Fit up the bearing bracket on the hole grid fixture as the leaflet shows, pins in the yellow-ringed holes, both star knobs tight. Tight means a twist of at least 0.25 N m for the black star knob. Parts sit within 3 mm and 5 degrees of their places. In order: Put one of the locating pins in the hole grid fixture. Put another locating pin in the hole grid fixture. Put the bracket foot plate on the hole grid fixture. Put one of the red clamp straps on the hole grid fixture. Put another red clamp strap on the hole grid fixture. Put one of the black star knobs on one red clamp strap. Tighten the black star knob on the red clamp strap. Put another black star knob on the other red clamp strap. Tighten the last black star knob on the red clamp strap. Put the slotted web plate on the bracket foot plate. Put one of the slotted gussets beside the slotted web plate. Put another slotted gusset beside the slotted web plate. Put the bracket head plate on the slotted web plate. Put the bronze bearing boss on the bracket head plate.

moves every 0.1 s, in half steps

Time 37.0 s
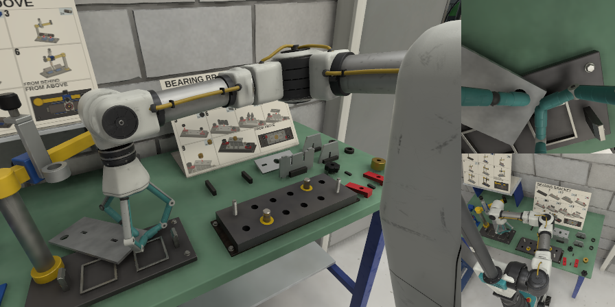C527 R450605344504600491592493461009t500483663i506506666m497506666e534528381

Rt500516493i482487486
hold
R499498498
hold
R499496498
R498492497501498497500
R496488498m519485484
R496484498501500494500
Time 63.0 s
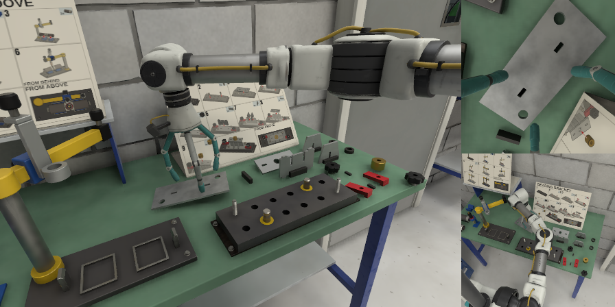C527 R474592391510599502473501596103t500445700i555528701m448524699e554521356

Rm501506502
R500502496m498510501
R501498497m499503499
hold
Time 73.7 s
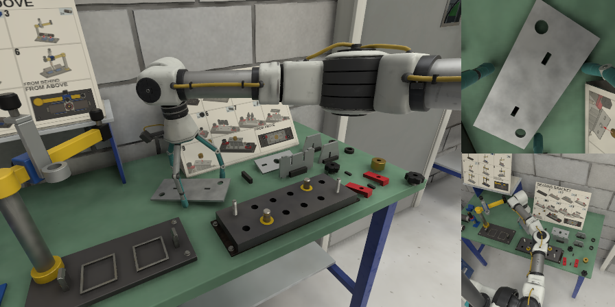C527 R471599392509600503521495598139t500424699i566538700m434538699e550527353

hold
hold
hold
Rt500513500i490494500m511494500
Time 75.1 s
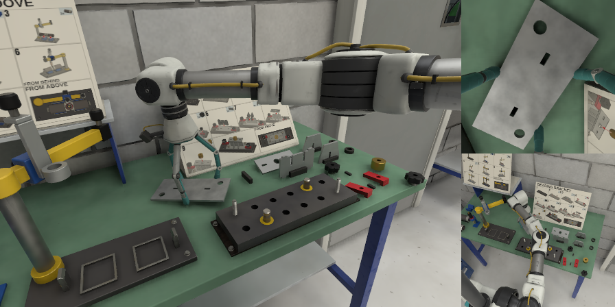C527 R471599392509600503521495598112t500434699i552530699m449531699e550527352

hold
R505498497500492500500
R511498498499484498500
R515498502499478498500
R519498504498476497500
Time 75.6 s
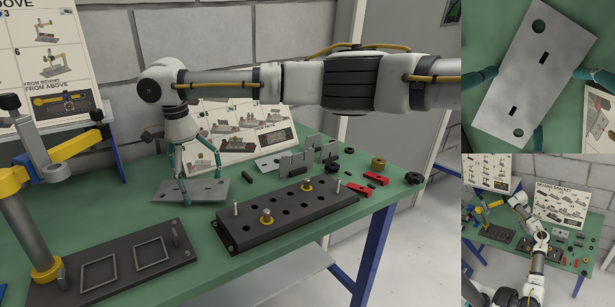C527 R472599392509600503516496599111t500432699i552529699m449529699e551527353

R520496506498474497500e510492508
R520496506498474497500
R520496506500474496500
R520496506500474496500
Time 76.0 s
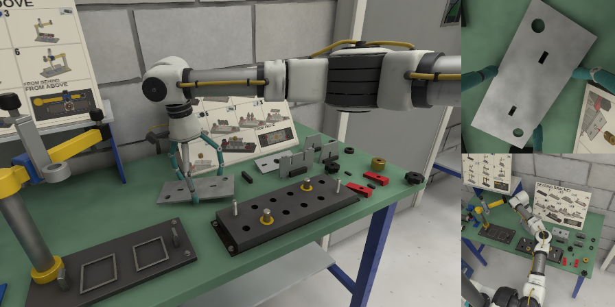C527 R475599393510599503503497600111t500431699i552528699m449529699e553526355

R520496506500472496500
R519496504498472497500
R522496505497474499500
R522496505497474502500
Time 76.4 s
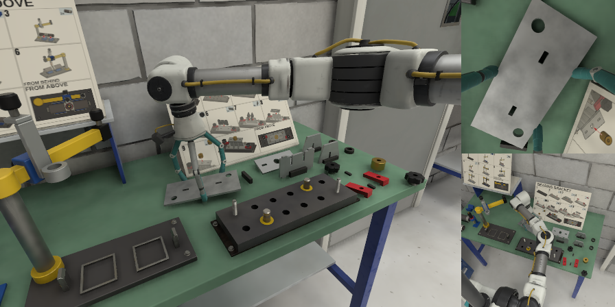C527 R477598394511599504488497599111t500431699i552528699m450529699e556526357

R522496505495474503500
R522496505494474506500
R523496507494474506500
R522496505495474508500
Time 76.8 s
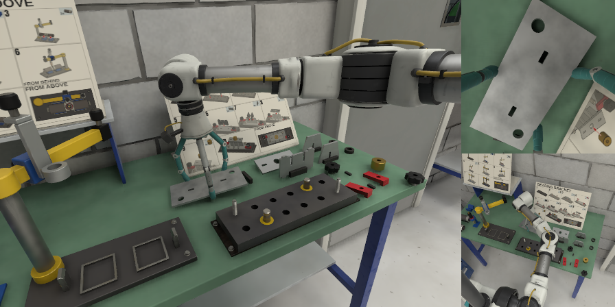C527 R480598395509600502475500597110t500431699i552528699m450528699e561526360

R522496505495474508500
R522496505495474508500
R522498505494476506500
R522498505496480505500
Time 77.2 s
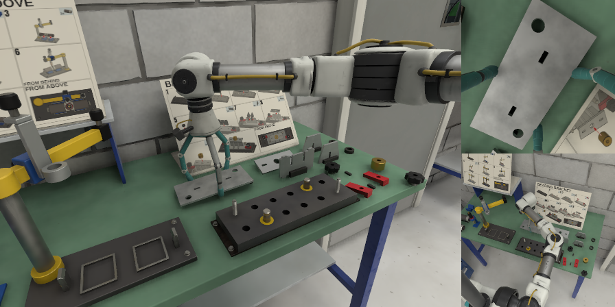C527 R483598396504600500463501593110t500431699i552528699m450528699e567527364

R522498505498486504500
R522498505499492506500
R524498504
R524498504
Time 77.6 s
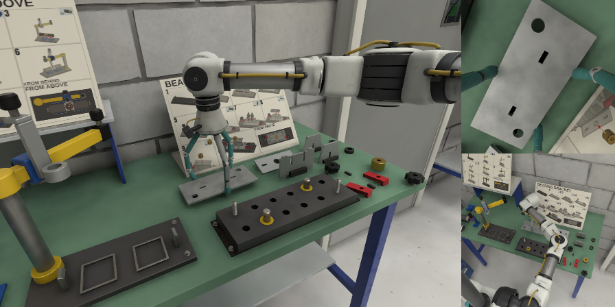C527 R486598397502600499457502590110t500431699i552528699m450528699e572528366

R518498503
R510496501500500500500
hold
hold
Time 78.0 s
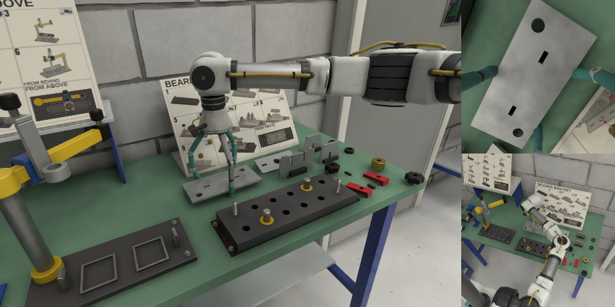C527 R488598398501600498457502590110t500431699i551528699m450528699e575528367

hold
Rt500512501i500501500m499501500
Rt500499500i500500501m499500500
Ri501500500m499500500
Rt500498500i501499500m499498500
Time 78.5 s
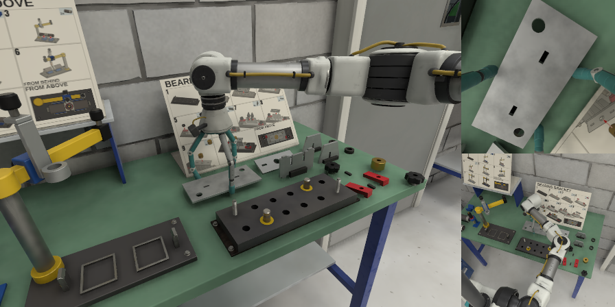C527 R489598398501600498457502590114t500430699i553530700m450531699e575528367

Rt500498500i502500500m498499500
Rt500498500i502500500m497500500
Rt500493500i511506500m487506500
Rt500492500i512507499m482509499
Rt500496500m488506499
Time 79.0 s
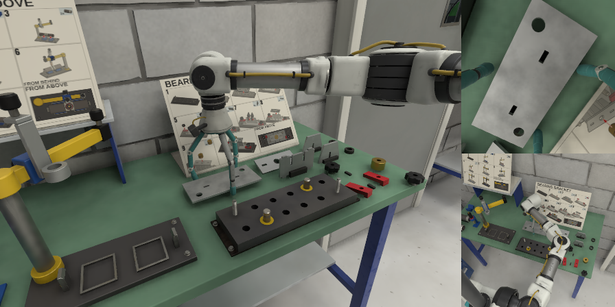C527 R489598398501600499457502590136t500422699i563535700m437536699e575528367

Rt500501500i503503500m497502500
Rt500504500
Rm502499500
R500498496i499500500m501499500
R498500494501500502500
R496502491503500501500e500496500
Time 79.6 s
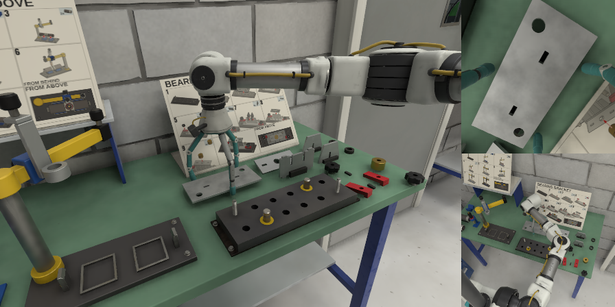C527 R489598398501600499457502590138t500425699i565538699m434537699e575528367

R496502491
R496500491503498501500
R497500492
hold
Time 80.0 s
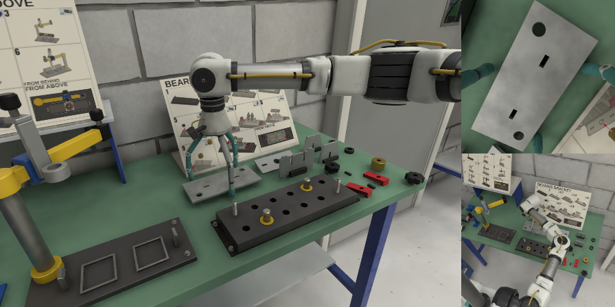C527 R488599397501600500456500590138t500425699i565538699m434537699e575528367

hold
hold
Rt500515500i489494500m511494500
Rt500519501i488493500m513493500
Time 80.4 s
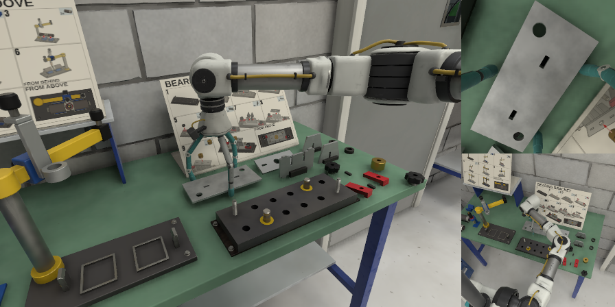C527 R488599397500600500456500590131t500429699i562536699m437536699e575528367

Rt500517500i490494500
Rt500520500i493495500m508495501
Rt500522500i491492500m510492501
Ri489487500m512487501
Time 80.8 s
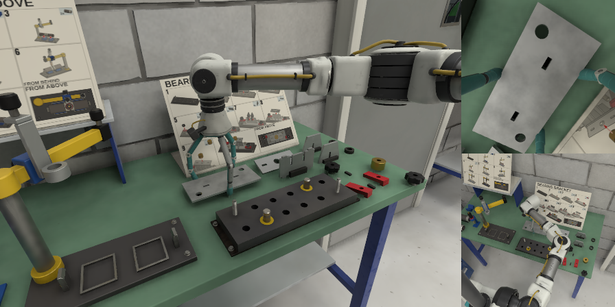C527 R488599397500600500456500590114t500439700i554535699m446535699e576528367

Ri487482500m513482500
Ri487478500m513479500
Ri488476499m511476499
hold
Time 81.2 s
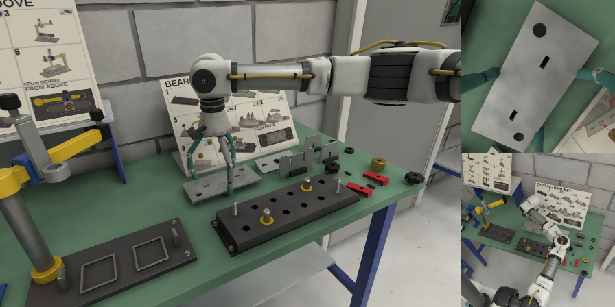C527 R488599397500600500456500590112t500436700i553532700m448532700e575528367

hold
R500494496
R500490496
R500486496
R500482496
R501476497
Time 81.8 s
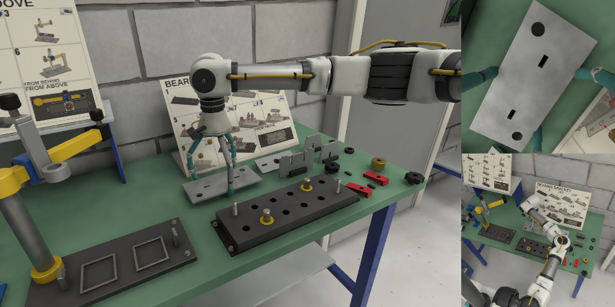C527 R488599397500600500456500590112t500433699i553529699m448529700e576528367

R499472498
R501470497
R501468497
R501472497
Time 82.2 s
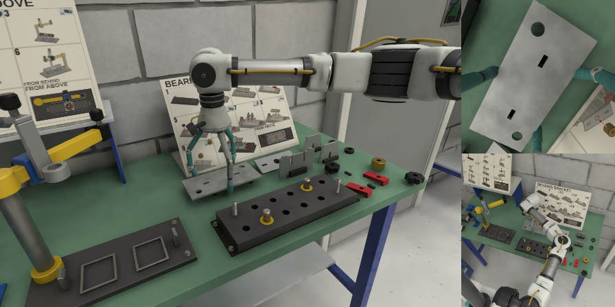C527 R488596397500600500456500590112t500433699i553529699m448529700e576526367

hold
hold
hold
hold
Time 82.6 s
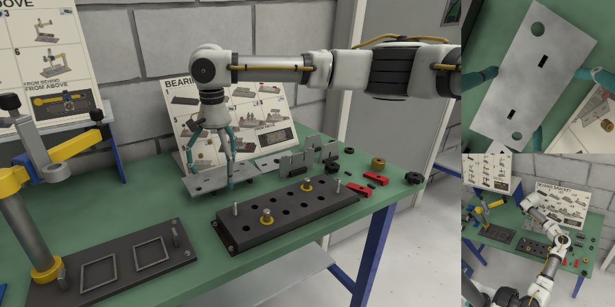C527 R488594397500600500456500590112t500433699i553529699m448529700e576526367

R508462490499500498500
R521436482
R550420463
R581424441e589478528
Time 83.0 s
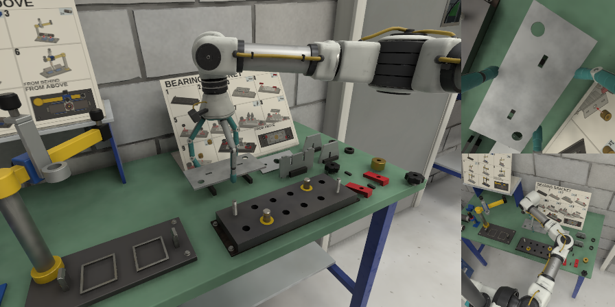C527 R490588395500600500456500590112t500433699i552529699m448529700e579523369

R607446422497502499500e617492530
R620466413e629500527
R628482406e633510519
R629492405e626512512
